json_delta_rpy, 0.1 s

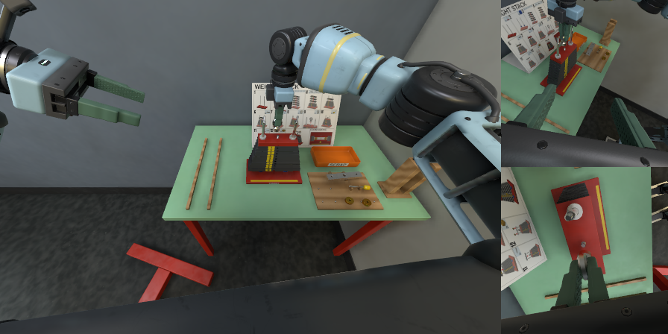R 646 -160 268, 0 0 -100, -99 12 0, 10. L 482 166 432, 17 -82 -54, -98 -20 -1, 74. Base. Head -7 49. Camera 173 -10 588, 66 -8 -75, -12 -99 0

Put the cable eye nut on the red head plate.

{"right": {"position": {"x": -1.3, "y": -2.9, "z": -7.1}, "grip": 0.00}}
